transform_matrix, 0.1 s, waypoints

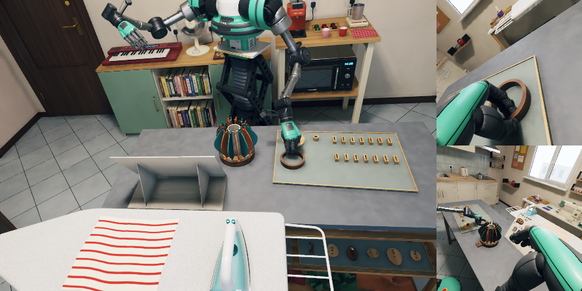R 468 -207 1267, -34 34 -88, 42 89 18, 96, tips 15 -12 123, 21 106 124, 4 106 125, -13 107 122, -28 104 102. L 345 525 815, 9 10 -99, -63 -77 -13, 5, tips 15 -36 124, 24 -56 125, 6 -54 125, -10 -43 56, -22 -42 51. Base. Camera 1289 1050 1764, -53 -56 -63, -64 76 -13
right matrix: -0.840 0.421 -0.341 0.468 0.306 0.888 0.342 -0.207 0.447 0.183 -0.876 1.267; gripper: 0.096; thumb: 0.015 -0.012 0.123; index: 0.021 0.106 0.124; middle: 0.004 0.106 0.125; ring: -0.013 0.107 0.122; little: -0.028 0.104 0.102
left matrix: 0.772 -0.629 0.094 0.345 -0.635 -0.766 0.095 0.525 0.012 -0.133 -0.991 0.815; gripper: 0.005; thumb: 0.015 -0.036 0.124; index: 0.024 -0.056 0.125; middle: 0.006 -0.054 0.125; ring: -0.010 -0.043 0.056; little: -0.022 -0.042 0.051
base: 0.000 0.000 0.000

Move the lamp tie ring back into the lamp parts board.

right matrix: -0.839 0.427 -0.337 0.468 0.316 0.887 0.338 -0.207 0.443 0.177 -0.879 1.267
left matrix: 0.772 -0.628 0.094 0.345 -0.635 -0.766 0.097 0.526 0.011 -0.135 -0.991 0.815; gripper: 0.010; thumb: 0.015 -0.033 0.125; index: 0.024 -0.059 0.125; middle: 0.006 -0.058 0.126; little: -0.021 -0.041 0.051
